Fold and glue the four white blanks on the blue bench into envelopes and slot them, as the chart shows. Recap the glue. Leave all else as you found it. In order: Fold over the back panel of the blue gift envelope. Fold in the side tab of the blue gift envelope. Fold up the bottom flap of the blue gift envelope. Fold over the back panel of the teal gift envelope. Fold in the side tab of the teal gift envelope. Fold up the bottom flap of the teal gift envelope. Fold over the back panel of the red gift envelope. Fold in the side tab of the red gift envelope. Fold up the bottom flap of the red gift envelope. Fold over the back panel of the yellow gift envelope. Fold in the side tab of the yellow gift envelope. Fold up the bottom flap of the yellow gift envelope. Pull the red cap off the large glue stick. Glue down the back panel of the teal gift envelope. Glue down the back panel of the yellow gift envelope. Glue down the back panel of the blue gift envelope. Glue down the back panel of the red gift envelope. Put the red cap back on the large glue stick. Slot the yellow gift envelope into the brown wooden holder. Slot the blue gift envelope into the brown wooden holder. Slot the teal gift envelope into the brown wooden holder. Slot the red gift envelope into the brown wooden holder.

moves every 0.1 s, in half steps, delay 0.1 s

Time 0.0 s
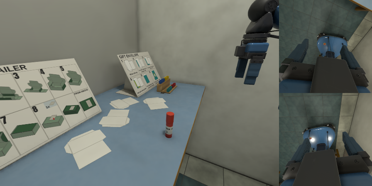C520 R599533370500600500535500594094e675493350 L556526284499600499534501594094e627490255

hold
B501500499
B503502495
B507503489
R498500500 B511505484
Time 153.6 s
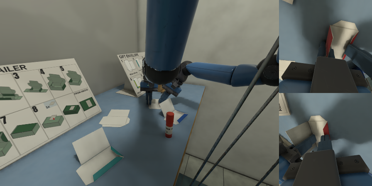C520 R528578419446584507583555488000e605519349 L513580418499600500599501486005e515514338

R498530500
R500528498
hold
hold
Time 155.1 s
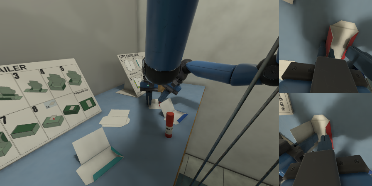C520 R528575419446584507583555488000e606520349 L513580418499600500599501486005e515514338

R500500500
hold
hold
hold
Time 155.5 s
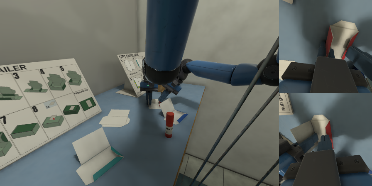C520 R528575419446584507583555488000e606520349 L513580418499600500599501486005e515514338

hold
R537496497500498500500
R570492495500492500500 L500500500
R563494502500480500500 L500474500500506500500
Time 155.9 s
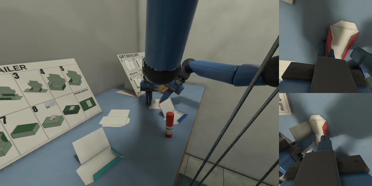C520 R536574418446584506583555490000e609521346 L513580418499600500599501486005e515514338

R537496511500466500500 L500448500500516500500
R519500518500456500500 L500452500500528500500
R508500520500454500500 L500470500500540500500
R499500518500454500500 L500480502500546500500
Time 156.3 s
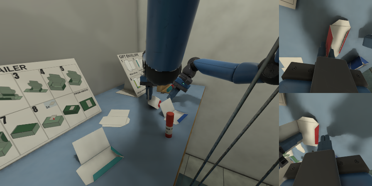C520 R541574421446583490582555515000e608518355 L513571418499600501594501466005e515514338

R493500517500454500500 L500480502500548500500
R484500517500454498500 L502480500500548500500
R479500516500458498500 L502482500500546500500
R476506508500466500500 L500482500500546500500
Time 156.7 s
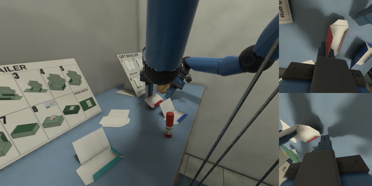C520 R539574425452584474574555539000e602513366 L513567418499600501578501438005e515514338

R476512497500476500500 L498486500500544500500
R476518487 L498514498498528500500
R477520483502498498500 L500542498
R486514487 L502556498
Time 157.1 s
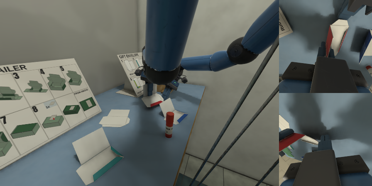C520 R533577424456584467567555549000e596506375 L513568418500600500560500420005e515514338

R493502497500500502500 L506556501
L508552500
R496498499 L502538500
R491498494 L500520500
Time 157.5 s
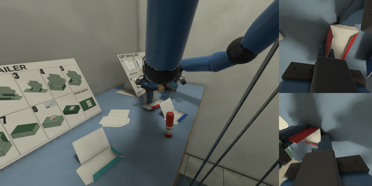C520 R532579423456584467567555550000e595506374 L513579418500600500560500420005e515514339

R486494487
R483496484
R482498486
R485500491
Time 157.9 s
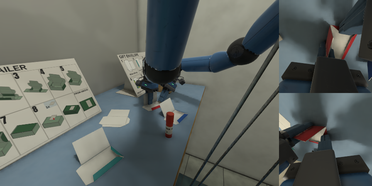C520 R528578420456584467567555550000e594507372 L513580418500600501560501420005e515514339

R491504494
R496520497
R498532500
R500530500
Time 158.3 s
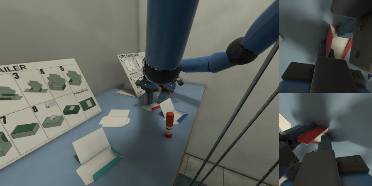C520 R527579419455583467567556550000e593506373 L513580418499600501560501420005e515514339

hold
L500508500498500498500
hold
R500528500
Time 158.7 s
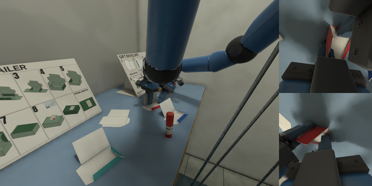C520 R527579419455583466566556550000e593505374 L513580418499600502560502420005e516514339

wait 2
R500524500
R502500502
R504478503
R504476503
hold
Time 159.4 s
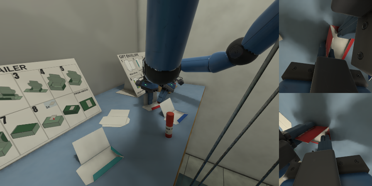C520 R528576419456583467567555550000e594507372 L513580418500600500560500420005e515514339

hold
R500500502
hold
hold
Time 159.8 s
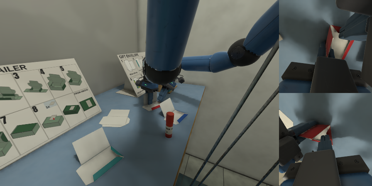C520 R528575419456584467567555550000e594507371 L513580418500600501560501420005e515514338

hold
R499500504
hold
R498502502
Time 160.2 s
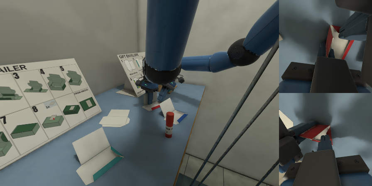C520 R528575420456584467567555550000e594507372 L513580418500600501560501420005e515514338

hold
hold
R534482527 L495506507500500500540
R562466546 L489506514500500500540
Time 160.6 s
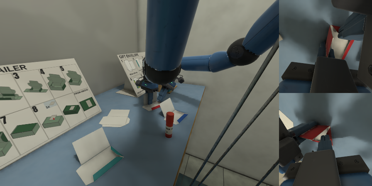C520 R528575420456584467567555550000e595507373 L513580418500600501560501420005e515514339

R546476535 L484506519500500500540
L484506517500500500540
L490506512500500500532
R498500500 L493506505
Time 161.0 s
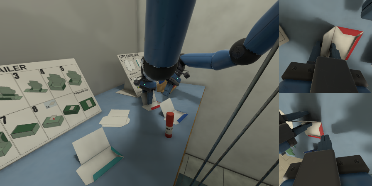C520 R536571426456583467567555550000e597507374 L510580423500600501560501420044e514511343

L498506500
hold
hold
hold
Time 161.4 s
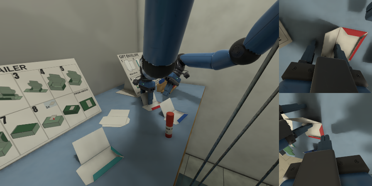C520 R537570426456584467567555550000e597507374 L510580423500600501560501420054e514511344

hold
hold
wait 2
R500500498
hold
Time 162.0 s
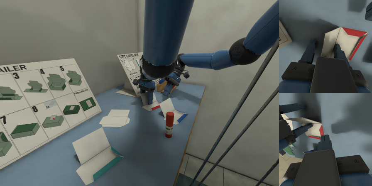C520 R536571426456584467567555550000e597507374 L510580423500600501560501420055e514511344

hold
hold
R500470500 L498468500500500500525
R504442499502502498500 L498434500
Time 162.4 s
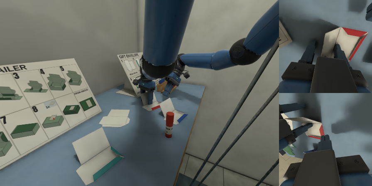C520 R537570426456583467567555550000e597507374 L510579423500600500560500420055e514511344

R522444492513508496500 L500424500
R543456480522514494500 L501432496
R556458474526518493500 L503442493502492500500
R562454471530522491500 L503466482507472493500
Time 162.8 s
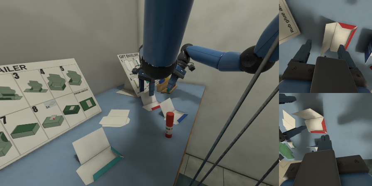C520 R544557423457589484574545550000e604516360 L509562423500600502561501421080e514512343

R569450468533526488500 L501490474512456488500
R573446467535528486500 L500498469515448487500
R575444468534526484500 L500500469516448489500
R577444468532526482500 L500500469518448491500
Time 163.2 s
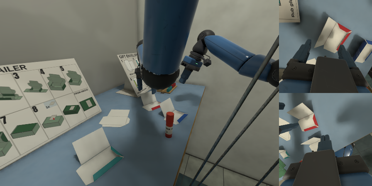C520 R558546417464593511585527544000e612521345 L510561417506599512583501445080e513516334

R579444468532528480500 L498500469518448491500
R581442469533528478500 L498500469520448494500
R572450473528524481500 L495498471519448496500
R542472484514514488500 L493500470519448497500
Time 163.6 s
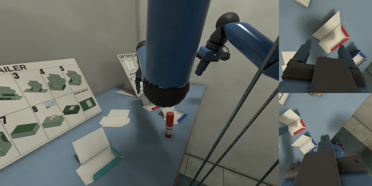C520 R577533409485590541596503528000e621523327 L509561410502595530599502487080e515522314

R513492494505504495500 L493500470521450498500
L494500468520450500500
L495500473518454501500
L497500485510474502500
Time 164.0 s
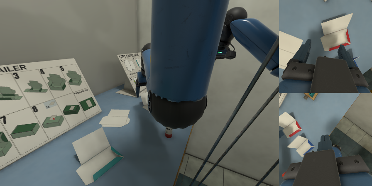C520 R579532408488589543596500527000e622523326 L507561403489590542597501524080e517523300

L499498496
hold
hold
hold
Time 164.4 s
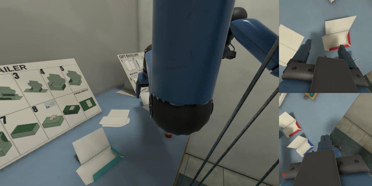C520 R579532408488589543596500527000e622523326 L507560403487589543596501527080e517523299

hold
B500500504
B501498514
B502497526
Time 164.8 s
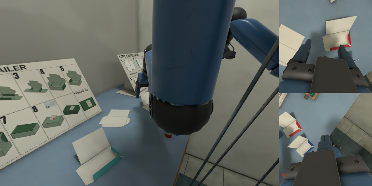C520 R577531408487589543596500528000e621523327 L505560402486589543596501529080e517523298

B503495538
B503494549
B504492558
B504492565
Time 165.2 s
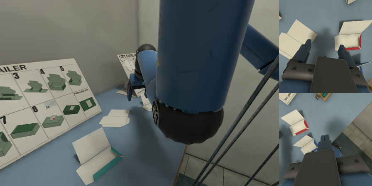C520 R562532410481589541591500542000e618523335 L493560393480589540591501542080e519523292

B505491571
B505491575
B505491576
B505491574
